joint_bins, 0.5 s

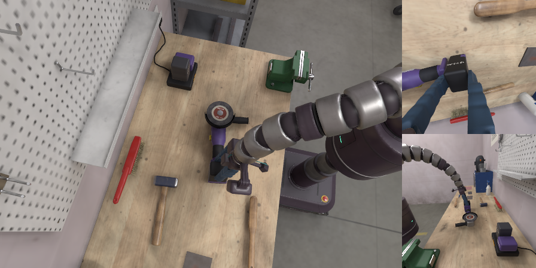R joints 2 17 -25 18 48 12 0, 618 309 106, 23 20 -95, -16 97 17, 58. Torso joints 356. Camera 679 520 1074, 4 -35 -94, -98 -22 4

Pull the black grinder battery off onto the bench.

130 127 116 119 66 136 203 65 128
